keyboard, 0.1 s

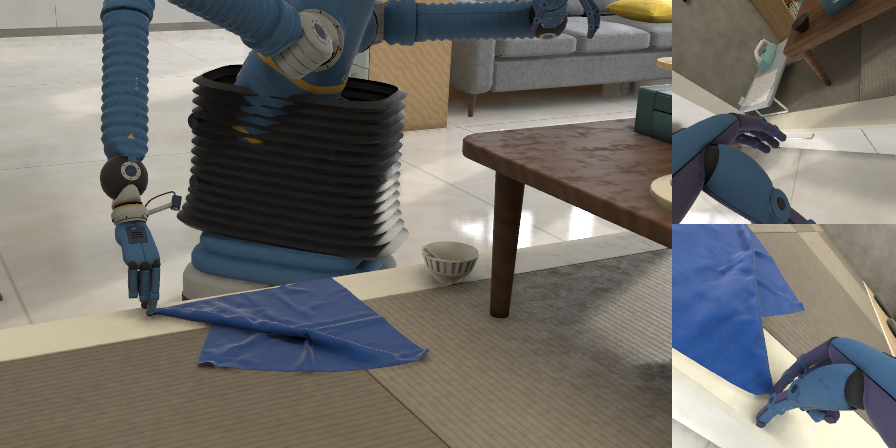R -328 734 1688, -2 100 4, 38 5 -92, 10, tips 16 22 145, 15 62 141, 6 33 77, -9 31 70. L 551 322 2447, 0 100 0, -94 0 33, 116, tips 15 27 139, 23 -111 142, 6 -111 142, -10 -112 137. Camera 749, 1 32 95, 100 -2 0

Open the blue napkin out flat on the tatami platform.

R> z6 thumb 1 3 0 index 0 -2 0
